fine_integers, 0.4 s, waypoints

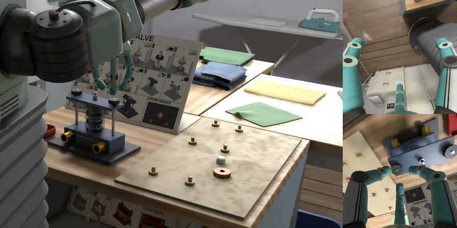R 496 -192 1050, 0 1 -100, 95 30 0, 41, tips 0 -28 147, 25 14 147, -24 14 146. L 360 275 1176, 0 0 -100, 0 -100 0, 142, tips 0 82 147, 71 -41 147, -71 -41 147. Base. Camera -762 -519 1429, 94 12 -33, 15 -99 7
49590,-19204,104951,-18584,-25293,-69,4068,0,-2840,14663,2461,1428,14683,-2438,1412,14643,35966,27531,117591,31402,4,-29,14210,0,8201,14657,7109,-4105,14653,-7110,-4104,14652,0,0,0

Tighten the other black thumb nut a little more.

49375,-19822,103055,-18566,-25296,-8,4075,0,-2849,14662,2524,1461,14683,-2412,1427,14654,36006,27536,117576,31401,3,-35,14210,0,8202,14656,7110,-4106,14652,-7111,-4104,14652,18,-10,-1
